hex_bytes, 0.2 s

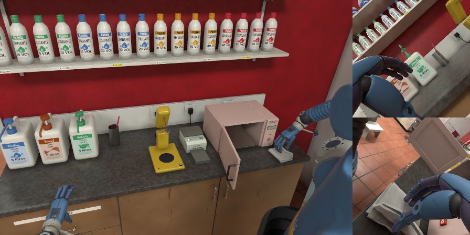R 680 919 1233, -12 99 -5, -92 -13 -36, 46, tips 15 11 144, 23 72 142, 6 72 142, -11 72 137. L -440 895 767, -5 65 76, 4 76 -65, 116, tips 15 27 139, 23 -111 142, 6 -111 142, -10 -112 137. Camera 1821, 1 50 87, 100 -3 0

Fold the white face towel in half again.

7FF7AC7B8848802801999800800800800800800800800800800800800800800800800800800000800800800800800800800800800800800800
